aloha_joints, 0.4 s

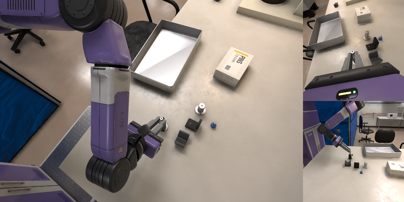R joints 65 97 122 95 102 102 21, 392 -511 95, 75 0 -66, 0 -100 0, 12. Torso joints 381. Camera 260 -643 663, 29 32 -90, 54 -83 -12
[1.133, 1.700, 2.137, 1.655, 1.789, 1.787, 0.362, 0.11, 0.381]

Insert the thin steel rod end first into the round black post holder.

[1.170, 1.657, 2.178, 1.615, 1.814, 1.783, 0.342, 0.00, 0.380]
